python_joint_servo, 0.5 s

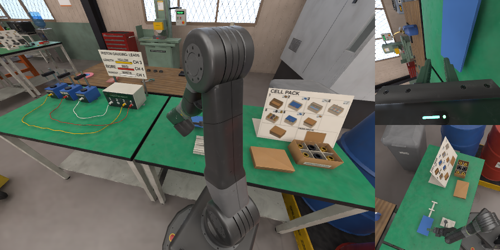R joints -66 31 104 66 -31 42, 391 427 97, 74 50 -45, -36 -27 -89, 26. Torso joints 405. Base. Camera -103 52 602, 59 44 -68, 60 -80 0
arm.servo_j([-1.158, 0.534, 1.819, 1.148, -0.543, 0.738])
arm.gripper.move(0.026)
torso.move(0.405)
base.move(0.000, 0.000, 0.000)

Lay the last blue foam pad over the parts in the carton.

arm.servo_j([-1.217, 0.620, 1.795, 1.395, -0.647, 0.691])
